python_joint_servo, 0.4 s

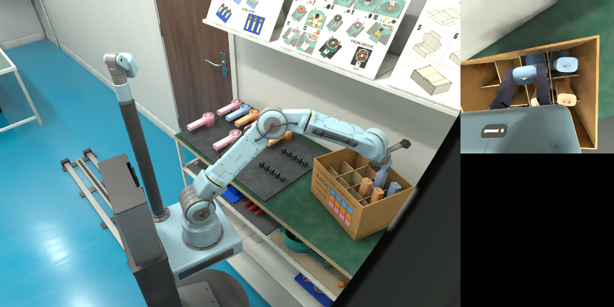R joints 6 42 -35 72 37 56 113, 709 -263 202, 57 -3 -82, -6 -100 0, 35. Torso joints 448. Base. Camera -178 -881 1085, 32 71 -63, 89 -46 -7
arm.servo_j([0.113, 0.733, -0.617, 1.258, 0.644, 0.985, 1.965])
arm.gripper.move(0.035)
torso.move(0.448)
base.move(0.000, 0.000, 0.000)

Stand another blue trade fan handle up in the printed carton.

arm.servo_j([0.147, 0.761, -0.560, 1.298, 0.708, 0.933, 1.881])
arm.gripper.move(0.025)
